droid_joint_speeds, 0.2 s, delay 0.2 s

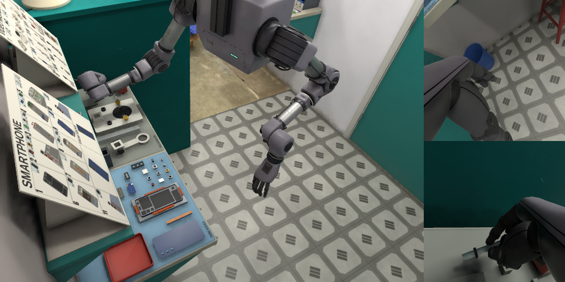R joints 8 25 72 -22 -104 134, 349 -611 905, 2 -35 -93, -75 -62 22, 0, tips 10 41 123, 21 55 124, 5 44 64, -12 42 56, -27 39 52. L joints -57 7 126 0 -51 0, 82 305 826, -33 10 -94, -94 7 34, 96, tips 15 12 123, 26 -105 124, 5 -106 125, -16 -106 122, -40 -102 103. Torso joints 569. Base. Camera 794 649 1857, -50 -47 -73, -72 69 5

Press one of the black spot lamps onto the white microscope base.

[-0.04, -0.16, 0.04, -0.49, 0.05, -0.64, 1.00, 0.007, 0.002, 0.001, 0.000, 0.000, 0.000, 0.000, 0.000, 0.000, -0.001, 0.006, -0.004, -0.002, 0.006, -0.003, 0.00, 0.00, 0.00, 0.00, 0.00, 0.00, 0.00, 0.000, 0.000, 0.000, 0.000, 0.000, 0.000, 0.000, 0.000, 0.000, 0.000, 0.000, 0.000, 0.000, 0.000, 0.000, 0.000, 0.000, 0.000, 0.00]
